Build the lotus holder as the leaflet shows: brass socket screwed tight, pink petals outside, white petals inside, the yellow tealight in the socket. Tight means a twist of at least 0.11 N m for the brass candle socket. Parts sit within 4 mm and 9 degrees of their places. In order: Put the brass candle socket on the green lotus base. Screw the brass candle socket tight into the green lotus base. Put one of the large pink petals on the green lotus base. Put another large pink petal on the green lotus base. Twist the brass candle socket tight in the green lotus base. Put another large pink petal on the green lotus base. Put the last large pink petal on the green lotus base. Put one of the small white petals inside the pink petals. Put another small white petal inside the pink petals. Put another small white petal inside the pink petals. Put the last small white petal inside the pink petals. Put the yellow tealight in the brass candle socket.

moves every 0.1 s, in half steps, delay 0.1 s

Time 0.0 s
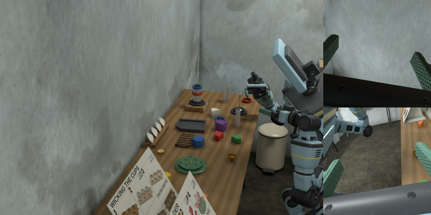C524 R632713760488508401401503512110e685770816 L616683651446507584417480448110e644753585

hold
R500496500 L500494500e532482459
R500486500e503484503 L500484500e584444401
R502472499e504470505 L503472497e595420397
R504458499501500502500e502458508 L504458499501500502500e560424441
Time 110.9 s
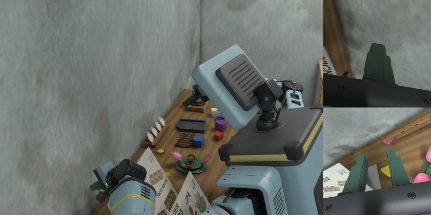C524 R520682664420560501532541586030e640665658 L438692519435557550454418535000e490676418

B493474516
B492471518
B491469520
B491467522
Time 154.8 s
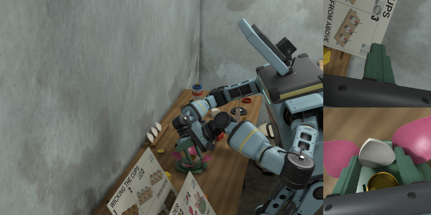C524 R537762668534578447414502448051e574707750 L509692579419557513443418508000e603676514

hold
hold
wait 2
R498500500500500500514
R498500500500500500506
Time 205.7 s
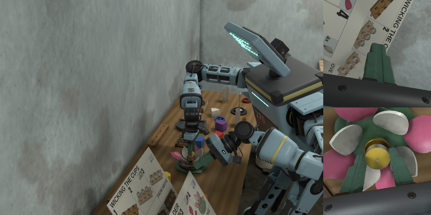C524 R531756679500600500464500407036e539668749 L523692547418557491443418494000e630676509

R500512500500500500500
R500510500
R502508502
R500508500
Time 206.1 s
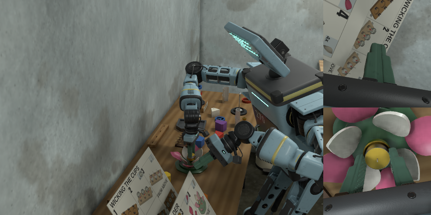C524 R531759679500600500463500407036e539670748 L523692547418557491443418494000e630676509

R500508500
R500508500
R500500500
hold
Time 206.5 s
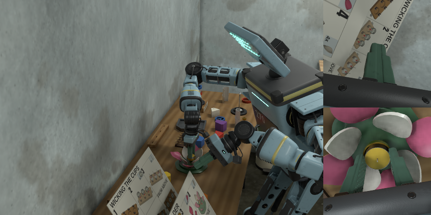C524 R531760679500600500463500407036e539670748 L523692547418557491443418494000e630676509

hold
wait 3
R500500500500500500514
R500500500500500500511
hold
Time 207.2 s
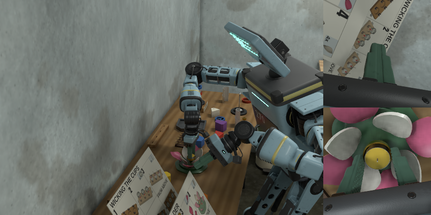C524 R531760679500600500463500407047e539670748 L523692547418557491443418494000e630676509

hold
hold
R500492500
R500478500
R500454500
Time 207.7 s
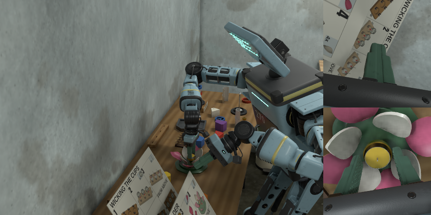C524 R531757679500600500463500407047e539669749 L523692547418557491443418494000e630676509

R500430500
R500416500
R502416500
R502432500e509462506
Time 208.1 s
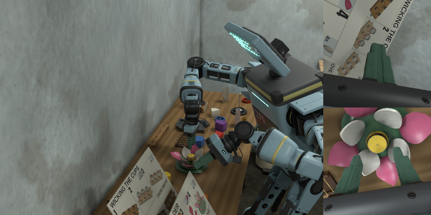C524 R531739679500600500463500407047e542661752 L523692547418557491443418494000e630676509

R500454498
R500478500
hold
hold
